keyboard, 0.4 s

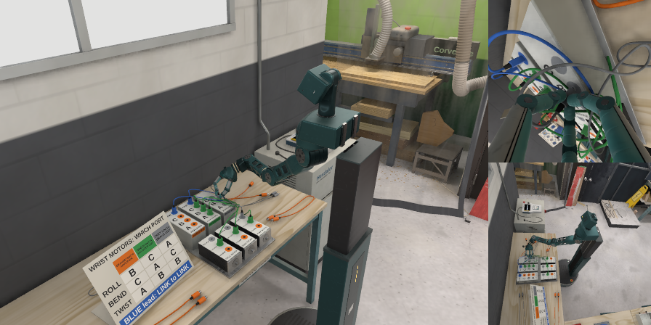R -155 1111 1673, -43 74 -52, 90 32 -30, 7, tips 0 -15 152, 4 2 147, -13 7 151. Base. Camera 1252, -1 48 88, 100 2 0

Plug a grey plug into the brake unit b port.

> f2 s1 x7
